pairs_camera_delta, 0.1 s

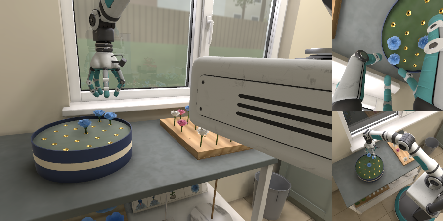R -230 -70 743, -3 96 28, -100 -4 0, 55, tips 0 -35 147, 113 -36 129, 21 28 147, -21 29 147, -112 -36 130. Base. Camera 347, 3 -96 -28

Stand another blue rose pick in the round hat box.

position x=+40 y=-4 z=+15 rotation rx=+0.1 ry=-0.2 rz=+0.6 grip=+1 thumb thumb_x=+0 thumb_y=+0 thumb_z=+0 index index_x=+0 index_y=+0 index_z=+0 middle middle_x=+1 middle_y=+0 middle_z=+0 ring ring_x=+0 ring_y=+1 ring_z=+0 little little_x=+0 little_y=+0 little_z=+0 | base forward=+0 left=+0 turn_left=+0.0
